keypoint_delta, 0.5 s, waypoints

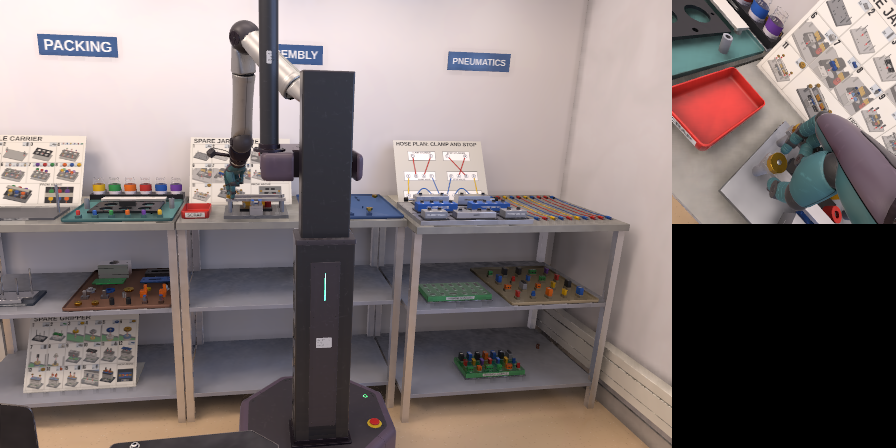R -384 388 1875, 1 100 -1, -43 1 90, 19, tips 15 24 124, 15 74 126, 6 43 74, -10 40 66, -21 39 59. Base. Camera 472, 1 25 97, 100 -3 0

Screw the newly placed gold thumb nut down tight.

R494501500495500515504499484t501515497i502489498m500500498r500500498l500500499 B500501501
